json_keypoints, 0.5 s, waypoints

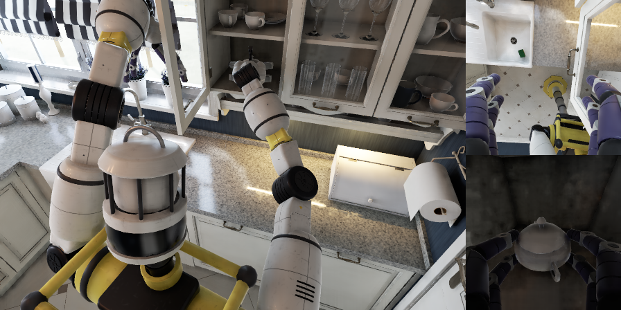R 1070 199 635, 89 34 -31, 36 -93 0, 113, tips 30 -69 234, 29 69 234, -29 59 234, -29 -62 234. L 640 444 722, 0 0 -100, 22 -98 0, 202, tips 29 117 235, 29 -117 234, -29 -117 234, -29 117 234. Camera -166 -346 1206, 68 36 -64, 46 -89 -1
{"right": {"points": [963.1, 158.8, 673.0, 1046.0, 261.4, 635.3, 1093.2, 137.0, 635.4], "thumb": [30.2, -69.4, 234.4], "index": [29.5, 69.2, 234.5], "middle": [-29.5, 59.1, 234.1], "ring": [-29.5, -62.0, 234.2]}, "left": {"points": [639.5, 444.1, 842.5, 663.8, 336.0, 722.4, 615.5, 552.4, 722.5], "thumb": [29.5, 116.9, 234.5], "index": [29.5, -116.9, 234.5], "middle": [-29.5, -116.9, 234.5], "ring": [-29.5, 116.9, 234.5]}}

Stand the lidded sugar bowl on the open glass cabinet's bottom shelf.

{"right": {"points": [963.3, 159.9, 672.2, 1048.9, 255.5, 634.6, 1090.9, 145.2, 634.8], "thumb": [29.5, -57.6, 233.8], "index": [31.5, 49.7, 232.5], "middle": [-27.5, 41.1, 231.2], "ring": [-27.5, -42.0, 231.3]}, "left": {"points": [639.5, 444.1, 842.3, 663.8, 335.9, 722.3, 615.4, 552.3, 722.3]}}
